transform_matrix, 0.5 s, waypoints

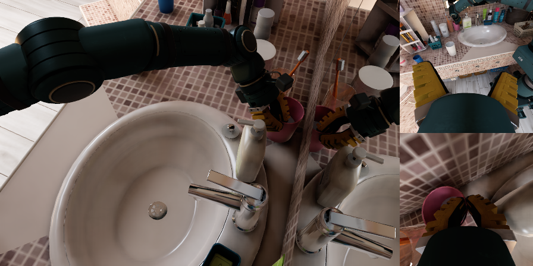R 502 -776 81, -23 -66 -72, -94 34 0, 2. L 550 47 313, -14 -91 -38, -94 24 -23, 87. Camera 49 -728 640, 54 16 -83, 32 -95 3
right matrix: -0.242 -0.942 -0.234 0.502 -0.676 0.337 -0.656 -0.776 0.696 -0.001 -0.718 0.081; gripper: 0.002
left matrix: -0.303 -0.942 -0.141 0.550 -0.324 0.241 -0.915 0.047 0.896 -0.232 -0.378 0.313; gripper: 0.087

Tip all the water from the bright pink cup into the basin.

right matrix: -0.237 -0.944 -0.229 0.497 -0.683 0.330 -0.652 -0.759 0.691 0.002 -0.723 0.117; gripper: 0.000
left matrix: -0.304 -0.942 -0.140 0.550 -0.324 0.241 -0.915 0.047 0.896 -0.232 -0.378 0.313
